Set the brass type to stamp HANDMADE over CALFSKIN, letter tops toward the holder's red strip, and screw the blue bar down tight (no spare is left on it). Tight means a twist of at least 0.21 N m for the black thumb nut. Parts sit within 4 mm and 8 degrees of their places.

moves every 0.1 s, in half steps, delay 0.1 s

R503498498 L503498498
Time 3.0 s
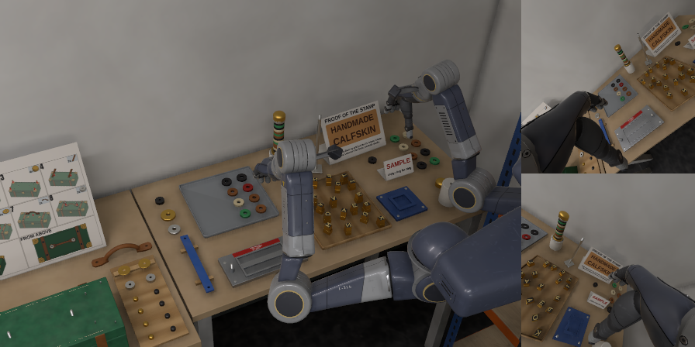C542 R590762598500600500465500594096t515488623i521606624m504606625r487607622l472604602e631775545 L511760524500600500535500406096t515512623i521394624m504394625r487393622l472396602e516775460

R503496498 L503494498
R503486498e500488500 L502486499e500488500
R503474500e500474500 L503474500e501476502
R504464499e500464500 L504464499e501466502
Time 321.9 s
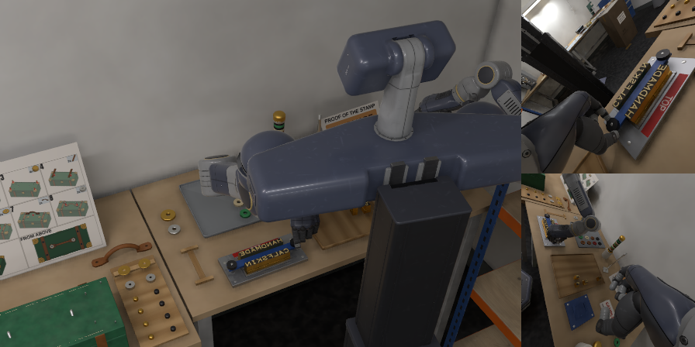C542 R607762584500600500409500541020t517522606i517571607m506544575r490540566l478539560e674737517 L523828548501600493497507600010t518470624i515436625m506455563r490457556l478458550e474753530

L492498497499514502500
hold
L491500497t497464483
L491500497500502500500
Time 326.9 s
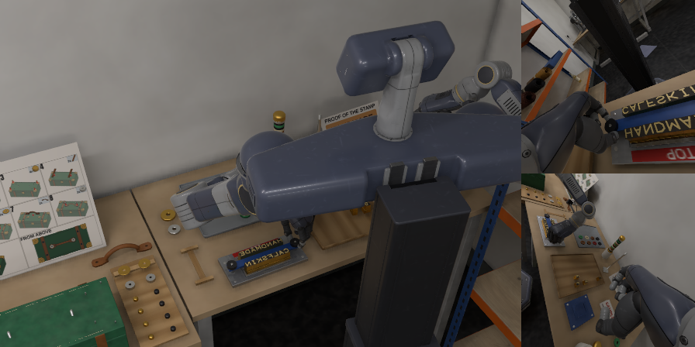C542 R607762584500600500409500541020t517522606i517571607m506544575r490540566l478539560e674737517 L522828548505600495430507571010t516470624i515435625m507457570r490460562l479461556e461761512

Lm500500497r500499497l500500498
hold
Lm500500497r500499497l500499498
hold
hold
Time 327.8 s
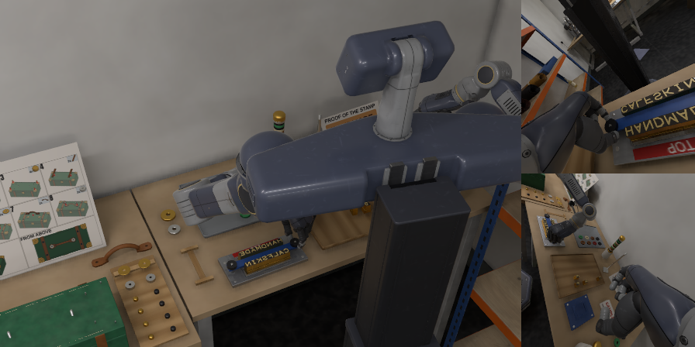C542 R607762584500600500409500541020t517522606i517571607m506544575r490540566l478539560e674737517 L522828548505600495438507578010t518471624i515435625m507456563r490458556l479459551e462760514

L499500496500528500500
L498498495500526500500t499461481
L498498495500516500500
hold
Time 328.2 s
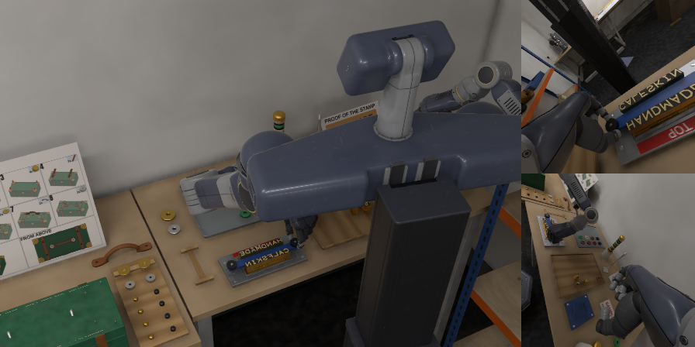C542 R607762584500600500409500541020t517522606i517571607m506544575r490540566l478539560e674737517 L523828548504600495453507588010t521470624i515435625m507455563r490457556l478458551e465758520

hold
L494498494497510501500
L496498494497518501500t498461481i508538480
L496498494500522500500
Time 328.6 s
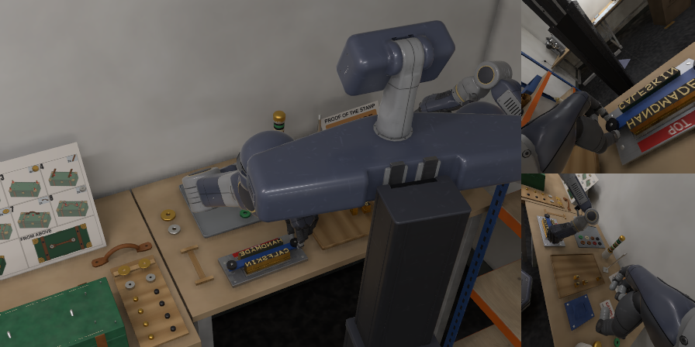C542 R607762584500600500409500541020t517522606i517571607m506544575r490540566l478539560e674737517 L523828549503600494457507590010t519470624i515435625m507455563r490457556l478458550e467757521

L494498494500522500500
L494498494499522502500
L492500493499520502500
L491498495500514500500t496462481
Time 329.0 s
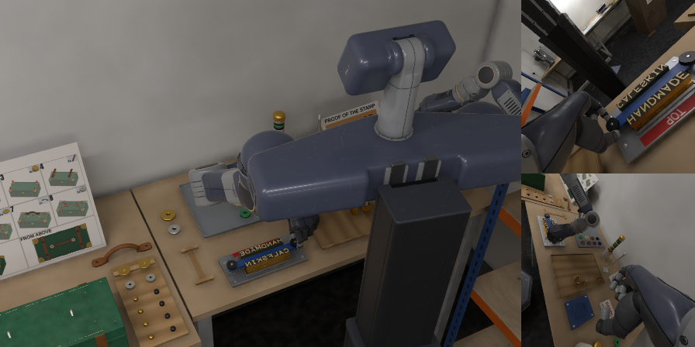C542 R607762584500600500409500541020t517522606i517571607m506544575r490540566l478539560e674737517 L523828548502600494471507595010t520470624i515435625m507455563r490457556l478458550e469756524

L495498496
hold
hold
L499500497500500500500i508539479
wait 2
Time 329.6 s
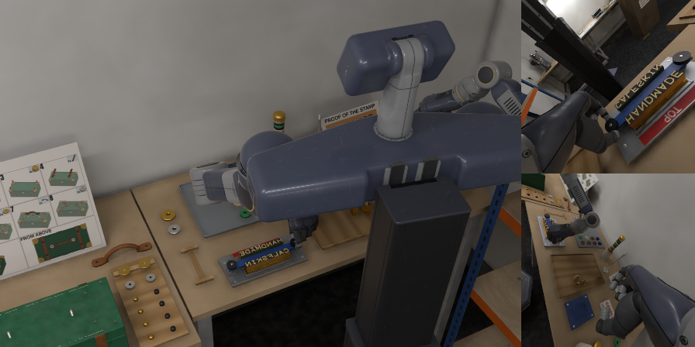C542 R607762584500600500409500541020t517522606i517571607m506544575r490540566l478539560e674737517 L523828548502600494474507596010t518470624i515435625m507455563r490457556l478458550e470756525

hold
L499500497500500500500
Lt496462481
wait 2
Lt498473489i506530487
L497498497500502500500t499492498i502509498
L497498497500504500500t500501500i500499500
Lt500502500i500497500
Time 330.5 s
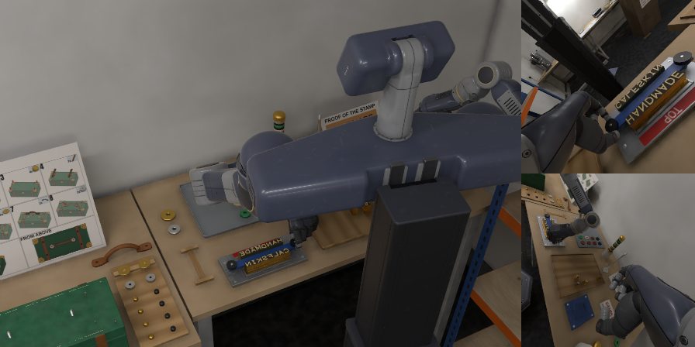C542 R607762584500600500409500541020t517522606i517571607m506544575r490540566l478539560e674737517 L523828548502600493474507596012t519471624i515435625m507455563r490457556l478458550e470756525

Lt499503500i500497500
Lt499504500i500496500m500500501
Lt498507500i500494500m500501505r500501502l500501501
Lt497505500i500497500m500501506r500502506l501502505
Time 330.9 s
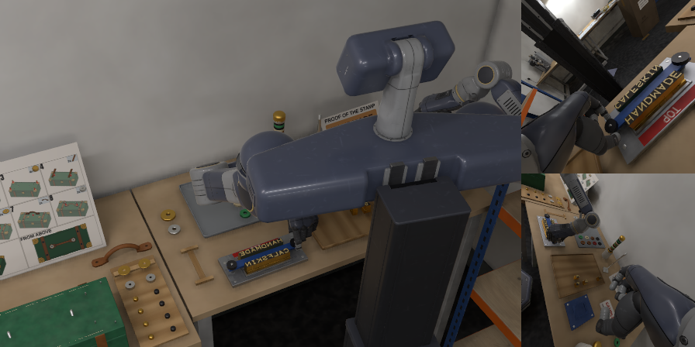C542 R607762584500600500409500541020t517522606i517571607m506544575r490540566l478539560e674737517 L522828548502600493475507597017t518475624i515430625m507455563r490457556l478458550e470755525

Lm499500506r500502504l500502504
Lt498500500m499500506r500502506l501501506
Lm500501505r500501505
Lm500500502r500501505l501500504
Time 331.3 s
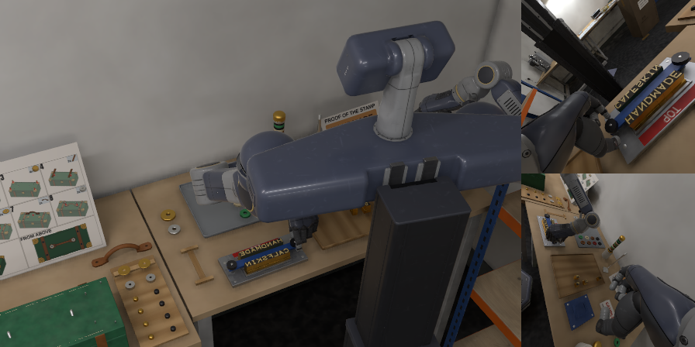C542 R607762584500600500409500541020t517522606i517571607m506544575r490540566l478539560e674737517 L523828548502600493475507597022t515479624i515428625m506456571r490459562l478461556e470755525

L499492497502500501500m500500502r500500502l500500502
L499472496508500503500m500500502r500500501
L494448494514496503500m500500502r500500501l500500501
L476426496510482502500
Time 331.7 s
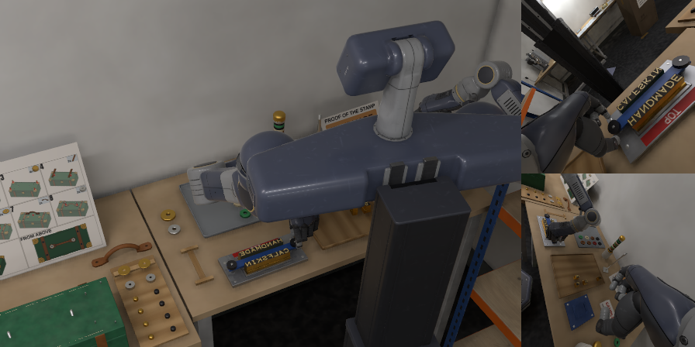C542 R607762584500600500409500541020t517522606i517571607m506544575r490540566l478539560e674737517 L523823548501600497475503597021t515478624i515428625m506457574r490460565l478461559e469755525

L456414497502462501500e435478462
L433410497500438500500e423482436
L418412496500420500500e420490410
L417418495498410499500e429496396
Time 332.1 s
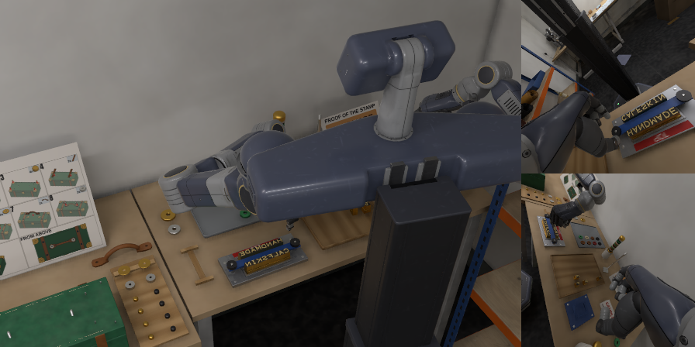C542 R607762584500600500409500541020t517522606i517571607m506544575r490540566l478539560e674737517 L512805548500600501443499582021t515478624i515428625m506456574r490460566l479461560e455751515

L421424495498406499500e445500393
L425428496499406502500e460500394
L429430498499408502500e473500399
L429432498500408500500e482498402
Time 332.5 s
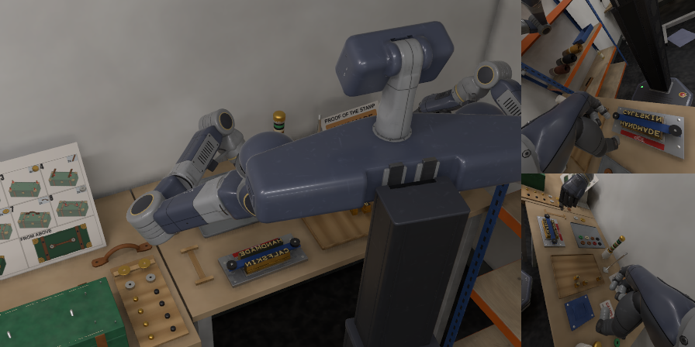C542 R607761584500600500409500541020t517522606i517571607m506544575r490540566l478539560e674737517 L494788547499600500403499526021t515478624i515428625m506456574r490460566l479461560e442751492

L427430497500406500500e489496407
L420428497500408500500e492490416
L420428497498412499500e493484430
L422432498498422499500e494478445
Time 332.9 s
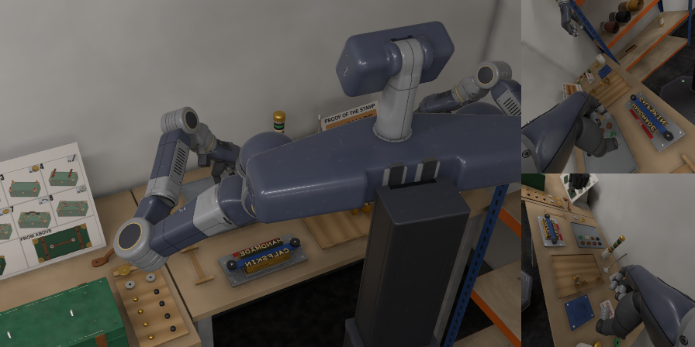C542 R607762584500600500409500541020t517522606i517571607m506544575r490540566l478539560e674737517 L478773547500600500409500458021t515478624i515428625m506456574r490460566l479461560e439750471

L429440498500436500500e493476459
L439456497500454500500
L452472498500468500500
L473486499499484502500
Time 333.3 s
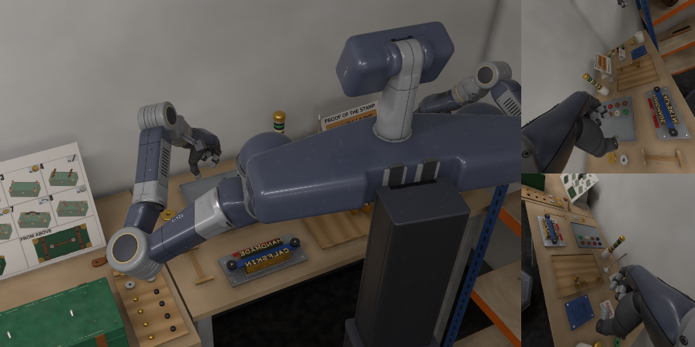C542 R607761584500600500409500541020t517522606i517571607m506544575r490540566l478539560e674737517 L463762547500600500436500423021t515478624i515428625m506456574r490460566l479461560e438745461

hold
hold
hold
L501498496
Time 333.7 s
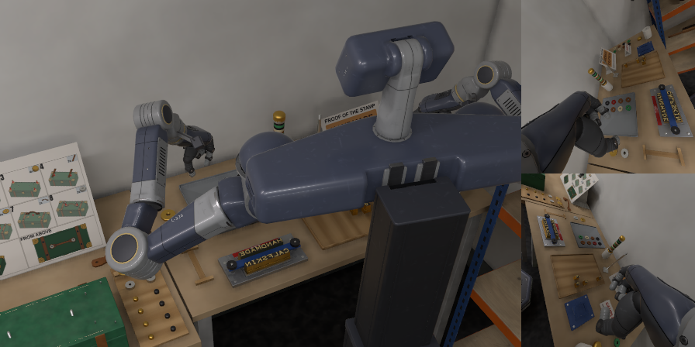C542 R607761584500600500409500541020t517522606i517571607m506544575r490540566l478539560e674737517 L461761547500600499439499421021t515478624i515428625m506456574r490460566l479461560e438744460

hold
hold
hold
hold
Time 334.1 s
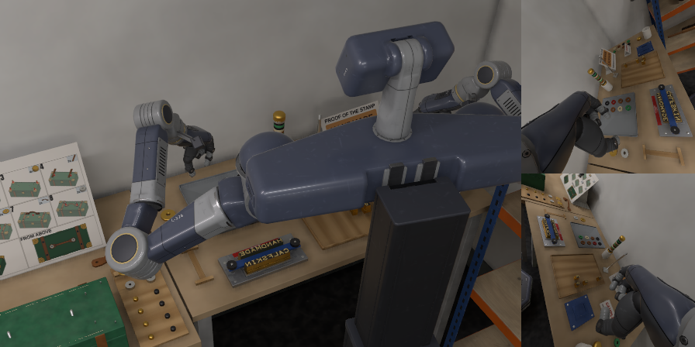C542 R607761584500600500409500541020t517522606i517571607m506544575r490540566l478539560e674737517 L461760547499600499439499421021t515478624i515428625m506456574r490460566l479461560e438744460

hold
hold
hold
hold
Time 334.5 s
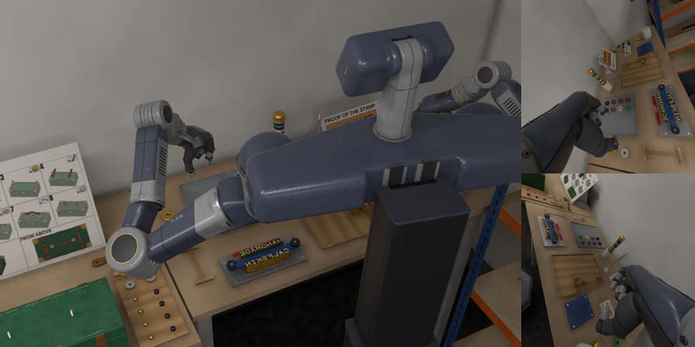C542 R607761584500600500409500541020t517522606i517571607m506544575r490540566l478539560e674737517 L461760547499600499439499421021t515478624i515428625m506456574r490460566l479461560e438744460

done
